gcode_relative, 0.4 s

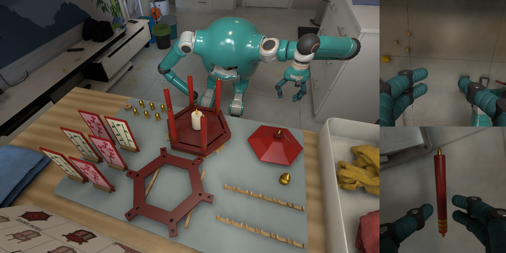R 99 -236 147, 0 0 -100, 96 -29 0, 24, tips 0 -21 145, 12 20 146, -12 20 146. L 438 344 762, 0 0 -100, 1 -100 0, 40, tips 0 29 145, 12 -28 147, -12 -28 147. Base. Camera 1210 192 1340, -62 -27 -74, -33 94 -7

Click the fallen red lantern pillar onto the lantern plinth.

T1 G91 G1 X-0.1 Y0.1 Z-10.5 A0.0 B0.0 C0.0 S24.9
T2 G91 G1 X0.0 Y0.0 Z0.0 A0.0 B0.0 C0.0 S40.1
